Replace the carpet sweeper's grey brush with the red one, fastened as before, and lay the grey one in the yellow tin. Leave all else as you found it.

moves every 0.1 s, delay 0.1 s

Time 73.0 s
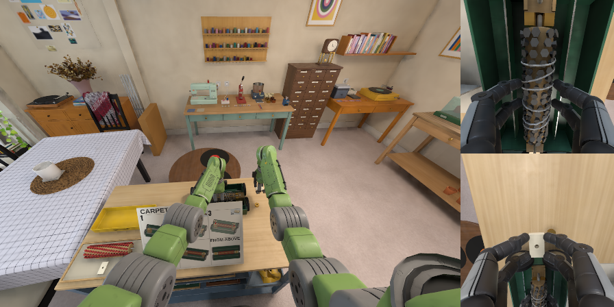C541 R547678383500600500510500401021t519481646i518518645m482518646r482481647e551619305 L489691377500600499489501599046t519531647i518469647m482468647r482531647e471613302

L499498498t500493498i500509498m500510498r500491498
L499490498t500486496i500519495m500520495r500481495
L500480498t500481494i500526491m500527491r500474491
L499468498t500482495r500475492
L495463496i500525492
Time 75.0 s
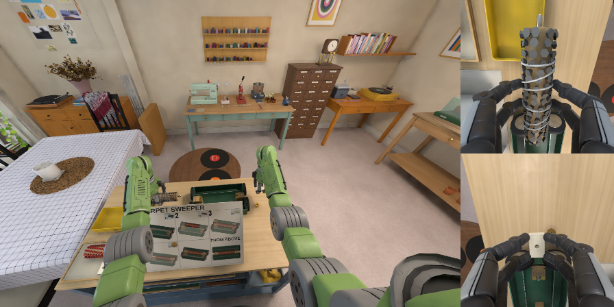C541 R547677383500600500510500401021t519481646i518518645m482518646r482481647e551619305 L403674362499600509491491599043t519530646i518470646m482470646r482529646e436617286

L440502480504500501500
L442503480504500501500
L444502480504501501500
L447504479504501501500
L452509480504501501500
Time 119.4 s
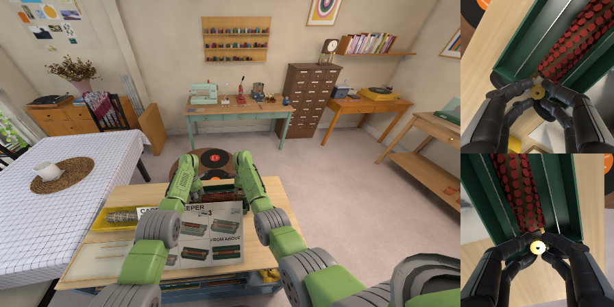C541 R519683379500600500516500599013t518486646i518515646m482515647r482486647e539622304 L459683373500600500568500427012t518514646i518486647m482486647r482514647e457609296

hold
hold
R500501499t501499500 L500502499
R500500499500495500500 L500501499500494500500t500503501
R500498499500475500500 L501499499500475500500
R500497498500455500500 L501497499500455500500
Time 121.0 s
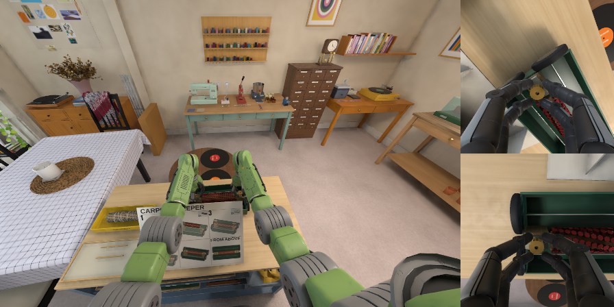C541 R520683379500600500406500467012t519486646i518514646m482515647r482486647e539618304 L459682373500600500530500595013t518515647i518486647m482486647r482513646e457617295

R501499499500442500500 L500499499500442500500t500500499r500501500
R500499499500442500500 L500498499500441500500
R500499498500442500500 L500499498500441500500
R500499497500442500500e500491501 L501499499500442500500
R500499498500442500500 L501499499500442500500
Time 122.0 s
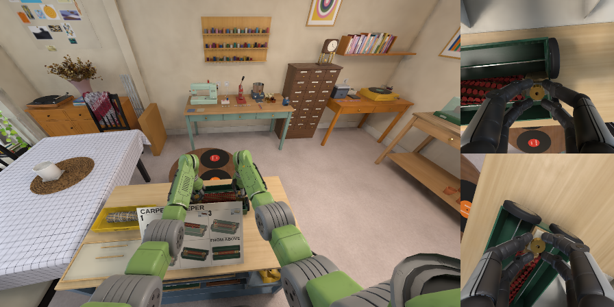C541 R520683380500600499580500440012t519486646i518514646m482514647r482486646e539612305 L459683374500600499404500472013t518515646i518486647m482486647r482514647e457622296

R499499499501441500500 L500499498500442500500
R500500499500441500500 L500499499501441500500
R501501498500441500500 L500501498501441500500
R501502498500442500500t499503500i500497500m500497500r500503500 L501503498500442500500t500497500i500503500m500504500r500497500
R501503499500442500500t499504500i500496500m500495500r500505500e500498503 L501504498500442500500t500496500i500504500m500505500r500495500e500501503
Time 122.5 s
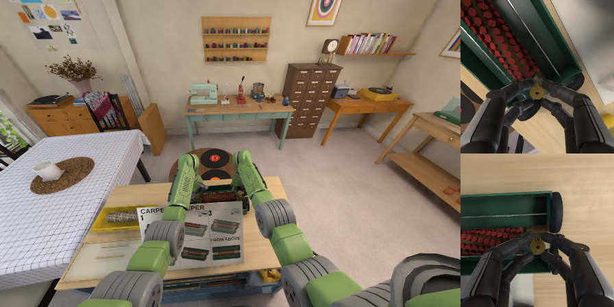C541 R519683380500600500596500529012t519486646i518514646m482514647r482486647e539609305 L459683373500600500465501406011t518515646i518487646m482486647r482514646e457624296

R500503499500447500500t500504500i500496500m500495500r500505500e500503503 L501502499500447500500t500496500i500505500m500505500e500500501
R500501499500467500500t500504500i500495500m500495500r500505500 L500501498500466500500t500496500i500505500m500506500r500495500
R500499498500487500500t500504500i500496500m500495500r500505500 Lt500496500i500505500m500505500r500495500
Rt500504501i500495500m500495500r500505500 Lt500496500i500504500m500505499r500495500
R500499498t500502500i500498500m500498499r500502499 Lt500496500m500500499r500496500
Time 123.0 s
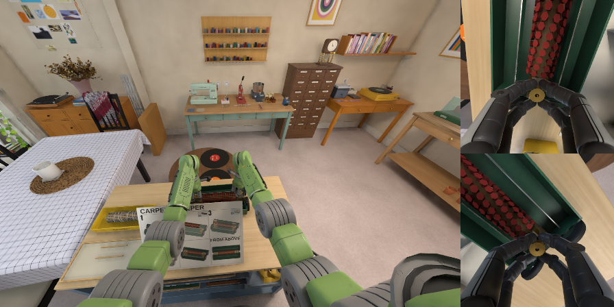C541 R519684380500600500562500578000t518493646i518508647m482508647r482492647e538610305 L459684373500600500525500403000t518508646i518493647m482492647r482508647e457624295

Rt500503498i500494497m500493496r500507496 Lt500497499i500506497m500508497r500494497
Rt500509495i500485493m500484493r500515493 Lt500492495i500515492m500516492r500486492
R500498498t500512494i500482491m500481491r500519491 L500498498t500491494i500517491m500519491r500484491
R499497498t500511495i500483492 Lt500490495i500517491m500519491r500484492
Rr500517492 L500497498i500517492r500484492
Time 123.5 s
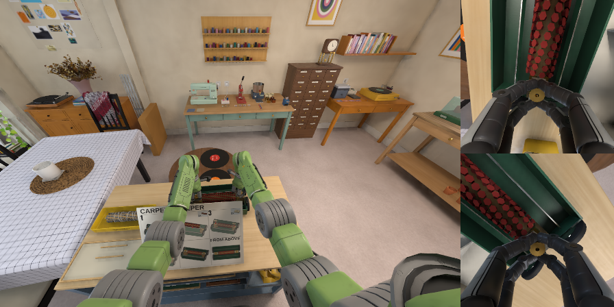C541 R519684379500600500562500578000t518495646i518506646m482506646r482495646e538610304 L459684373500600500525500403000t519506645i518495646m482494646r482505646e457624295

Lt500489495i500519490m500520490r500481490
Rt500512494i500482491m500480490r500519490 Lt500487494i500521489m500522488r500479489
Rt500514493i500479489m500478488r500522488 Lt500486493i500523488m500524487r500478488
R500497498500514501500t500515492i500478488m500476487r500523487 L500498498500514500500
R500497498500537501500 L500498498500536500500i500523487
R500497498501553500500 L500498498500553500500
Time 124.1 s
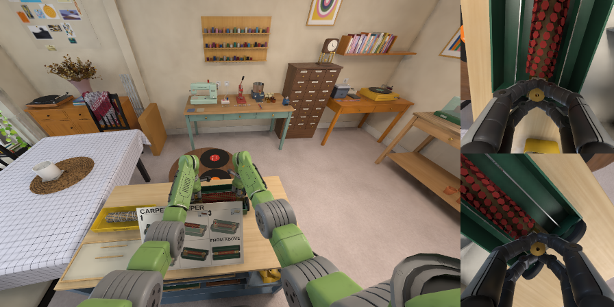C541 R519684379499600499578501562000t518495646i518506646m482506647r482495646e539611304 L459684373500600500503500400000t519505646i518495646m482495646r482505646e457624295

R500497498500558499500 L499498498500558500500
R500497498500558500500 L499498498500558500500
R500498498500559500500 L499499498500558500500
R500498498500559500500 L499499499500559500500
R500498498500558500500 L499499498500559500500
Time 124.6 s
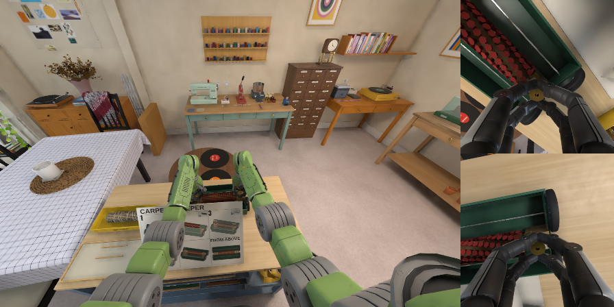C541 R519684380500600500594500465000t519495646i518506646m482505647r482495646e539615304 L459684373500600499416500446000t519504645i518497646m482495646r482505646e457622295

R500497498500558500500 L499498498500559500500
R500498498500559499500 L500498498500558500500
R500497498500559499500 L500499498500559500500
R500497497500558500500 L500499498500559500500
R500498497500558500500 L500499497500558500500
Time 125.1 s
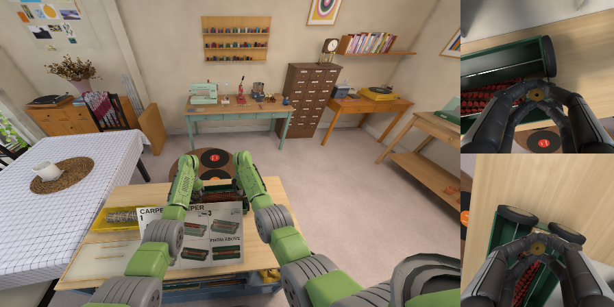C541 R520684379500600500529500404000t519495646i518505646m482505647r482495646e539618303 L459684373500600499406500535000t519505645i518495646m482495646r482505646e457621295

R500498497500559500500 L500499497500558500500
R500497498500559500500 L500499497500558500500
R500497498500558500500 L500498498500559500500
R499498498500558500500 L500498498500559500500
R499498498500559500500 L499498498500559500500
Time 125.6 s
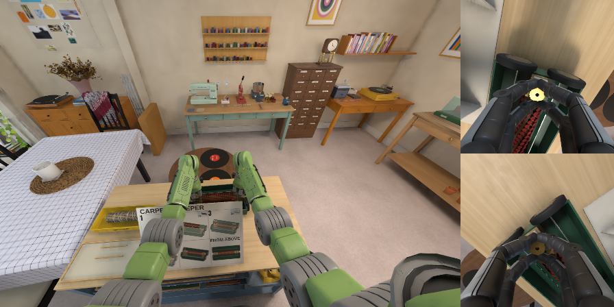C541 R520684379500600500433500426000t519495646i518505646m482505647r482495646e539621303 L459684373499600499482501598000t519505645i518495646m482498646r482504646e457618295

R499498498500558500500 L499498498500558500500
R499498498500558500500 L500498499500558500500
R499497498500558500500 L500499499500558500500
R500497498500559500500 L500498499500558499500r500478487
R500498498500559500500 L499498498500558499500
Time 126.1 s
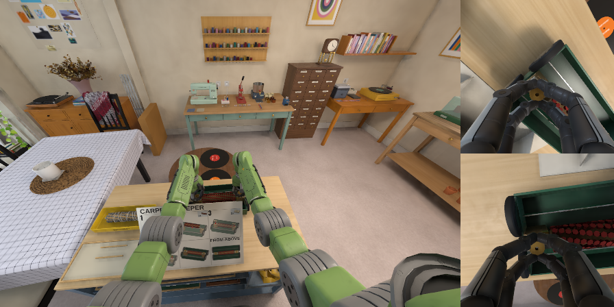C541 R519683379500600500402500520000t519495646i518505646m482505647r482495646e539622304 L459684373499600500575501566000t519505645i518495646m482498645r482505646e457615295

R501499498500559500500 L500499499501559500500
R500498498500558500500 L500499499501559500500e500490503
R500498497500558500500 L500498498500559500500
R500498497500559500500t500511494i500484491m500480489r500519489 L500497498500558500500t500489494i500519489m500516490r500480489
R500497497500559500500t500502498i500495497m500492495r500507496 L500496498500558500500t500498498i500508495m500504496r500491495
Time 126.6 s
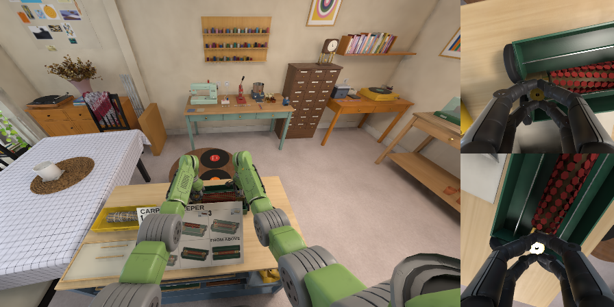C541 R519684379500600500467500594000t519496645i518503645m482505647r482495646e539624304 L459684373500600500595501469000t519505645i518495646m482499645r482506646e457612295

R500496497500544500500t500493501i500507501m500505499r500494500 L500496498500544500500t499506500i500495499m500491500r500504499
R500496498500522500500t500490501i500511502m500508500r500490501 L500496498500522500500t499509501i500491500m500487502r500508500
Rt500490502i500512502m500511501r500487502 L500497498500506500500
R500499498i500509501m500508501r500490501 Lt500504501i500494501r500505501
Rt500499500i500503500m500503500r500497500
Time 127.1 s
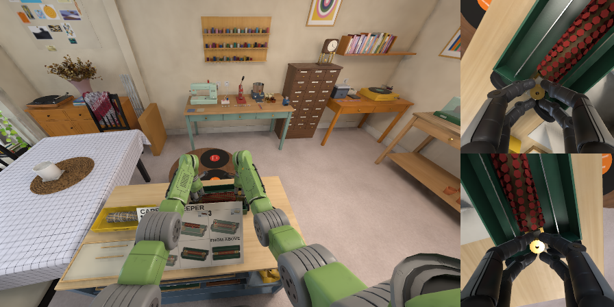C541 R519683380500600500517500599012t519486647i518514646m482515646r482485647e539624305 L459683373500600501568501427011t518513646i518486646m482486646r482513646e457610296

Rm500500501 Li500499500
Ri500499500m500499500r500502500
L500500499t501502501
R501500498
Rt499499500
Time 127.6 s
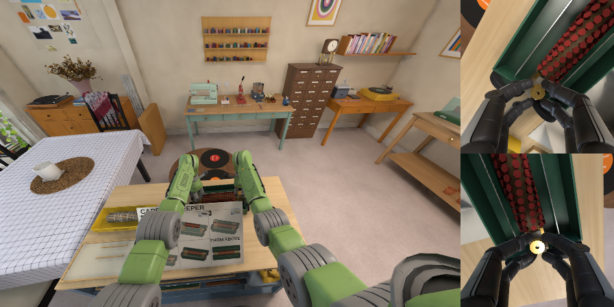C541 R519683379500600500517500599012t519486646i518514646m482515647r482486647e539624304 L458683373500600500569500427012t518513646i518485646m482486647r482514647e457610296

L501500498
R500499499 Lt500502501
hold
Rt501500500
R500499499500493501500 L501499499500493500500
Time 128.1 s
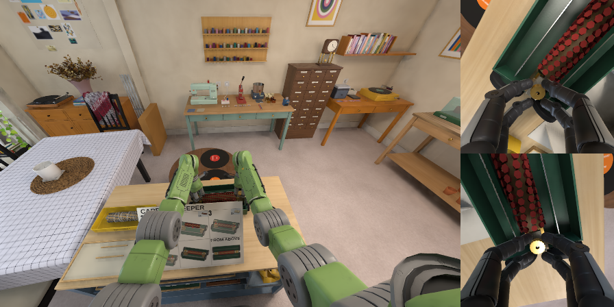C541 R519683379500600500516500599013t518486646i518514646m482515647r482486646e539624304 L459683373500600500569500428012t519514647i518485646m482486647r482514647e457610296

R501498499500473501500 L501498499500473500500t500503501
R501497498500453500500 L501496499500453500500
R501497498501443500500 L500497499501443500500
R500498498501442500500 L500498499501442500500t500500499
R500498499500442500500 L500500497500442500500t500498499
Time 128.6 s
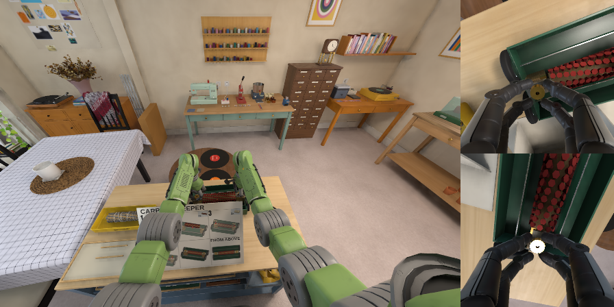C541 R519682379500600500436500577012t519486646i518514646m482515646r482486646e539623304 L459683373500600501600500504014t519516647i518485646m482486647r482514647e457613296

R500499498500442500500 L500499498500442500500
R500499499500441500500 L499499499500441500500
R501500499500441500500 L499498499500441500500
R500498500500442500500 L500498499500442500500
R500499498500442500500 L501499499500442500500
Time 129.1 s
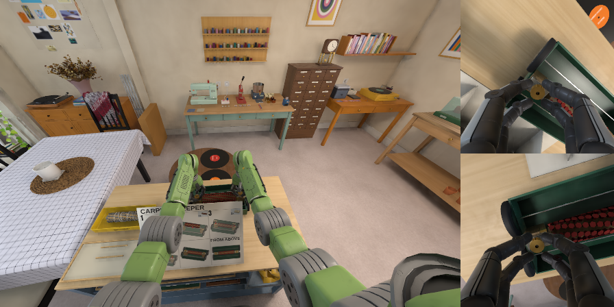C541 R520682379500600500400500495012t519486646i518514646m482515646r482486647e539621304 L459682373500600500556500583013t519514646i518485646m482486647r482514647e457617295

R500499498501441500500 L501499499500442501500
R500499498501442500500 L501499498500442500500
R500499499500442500500 L500499498500442500500
R500499498500442500500 L500499498500441500500
R500499498500441500500 L500499499500441500500
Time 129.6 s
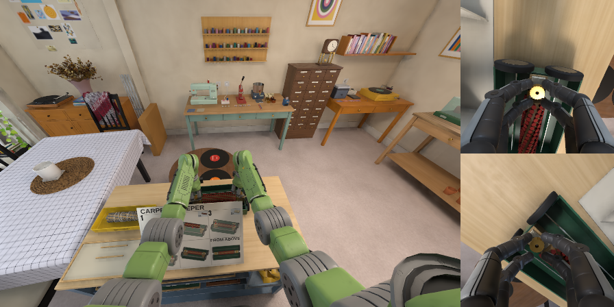C541 R520682379500600500453500412012t519486646i518514646m482513646r482486647e539620304 L459682373500600499458500591013t519514646i518485646m482486647r482514647e457619295

R501499498500441500500 L500499499500442500500
R501499499501442500500 L499499499500442500500
R501499498501442500500 L499500498500442500500
R500499498500442500500e499490502 L500499498500442500500
R500499499500441500500 L501499499500441500500
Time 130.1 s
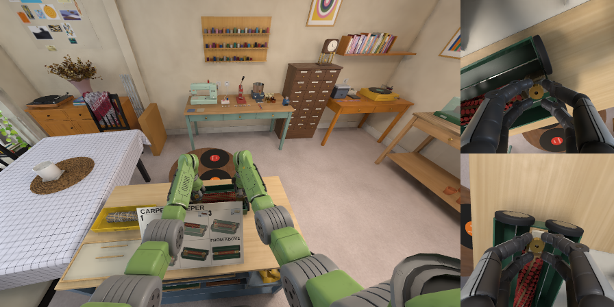C541 R520682380500600500560500420012t519486646i518514646m482514646r482486646e539617304 L459682374500600499400500501013t519514646i518485646m482486647r482514647e457622295

R500499499500441500500 L501499499500441500500
R500499499501442500500 L500500498500442500500
R500499499501442500500 L500498499500442500500
R500499498500442500500 L500499499500442500500
R500500498500441500500 L500501498500441500500
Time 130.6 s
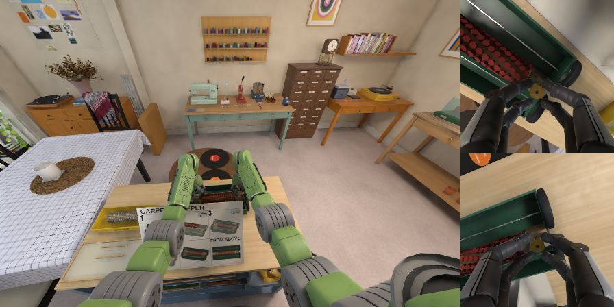C541 R519682380500600500600500500012t519486646i518514646m482514646r482486646e539614304 L459683374501600500440500420013t519514646i518485646m482486647r482514647e457623296

R500502499500442500500t500503500i500497500m500497500r500504500 L500503498500441500500t500497500i500503500m500504500r500496500
R500504499500442500500t500504500i500496500m500496500r500505500 L500503498501442500500t500495500i500503501m500505500r500495500
R500503499500449500500t500504500i500496500m500495500r500505500 L500503498501449500500i500504500m500505500r500495500
R500501498500469500500t500504500i500496500m500495500r500505500 L500502498500469500500t500495500i500505500m500505500r500495500
R500500498500488500500t500503501i500496500m500495500r500505500 Lt500495500i500505500m500505500r500495500
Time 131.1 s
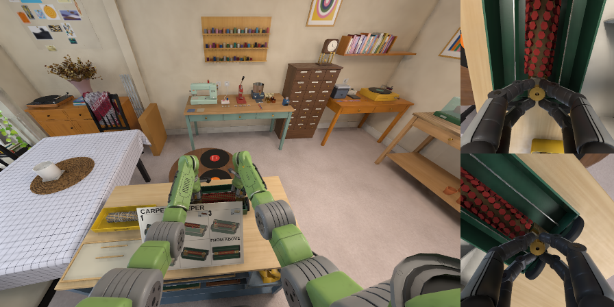C541 R519684380500600500563500578002t519491646i518509646m482509647r482492647e538611305 L458684373500600500524500403002t519508647i518491647m482492647r482508647e457625295

Rt500503501i500496500m500495500r500499500 Lt500495500i500505500m500505500r500495500
Rt500504500i500495500m500495500r500498500 L500499498500500500500t500499499i500501499m500502499r500498499
R500499499500501500500t500504498i500494498m500493497r500508497 Lt500494497i500509496m500509496r500491496
R500499498500515500500t500509495i500486493m500485493r500518493 L500499499500514500500t500492496i500512494m500513494r500488494
R501499498500537500500t500515492i500478488m500478488r500525488 L500498499500537500500
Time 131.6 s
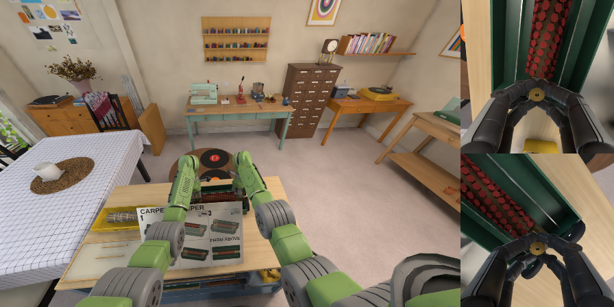C541 R519684379500600500572500569000t519495646i518506646m482506647r482494646e538611305 L458684373500600500512500401000t519505646i518493646m482494647r482506647e457625295

R501499498500553500500i500479489 L500498499500553500500t500492496i500513494m500514493r500486493
R501498498500558500500t500515492i500478488m500477487r500523487 L500498498500558500500t500490495i500515493m500515492r500484492
R500498498501558500500 L500499498500558500500t499491496i500515493m500517491r500482491
R500499498501558500500 L500499498500558500500t499489494i500517491m500519489r500480489
R500499498500558500500 L499499498500558500500t499488494i500519490m500521488r500478488
